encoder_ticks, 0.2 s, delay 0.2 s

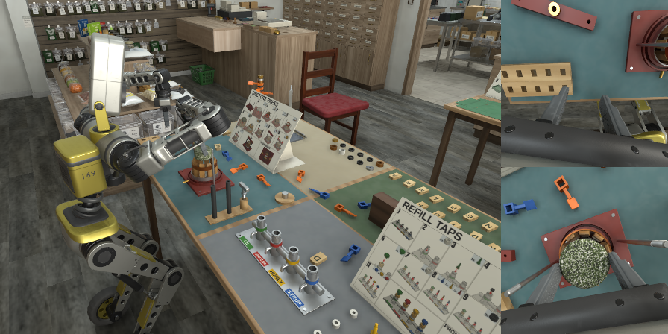R joints 121 29 -102 116 -79 85 -80, 393 -84 153, 25 -7 -97, -28 -96 0, 75. L joints 116 47 -90 111 -66 101 -139, 375 174 202, 0 0 -100, -43 -90 0, 50. Torso joints 298. Base. Camera -343 -1265 817, 57 67 -48, 76 -65 0
3422,2381,886,3367,1145,3010,1136,75,3368,2578,1026,3310,1294,3199,471,50,298,0,0,2048

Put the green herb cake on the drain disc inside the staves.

3418,2383,885,3369,1140,3007,1132,70,3368,2578,1026,3310,1294,3199,471,50,298,0,0,2048
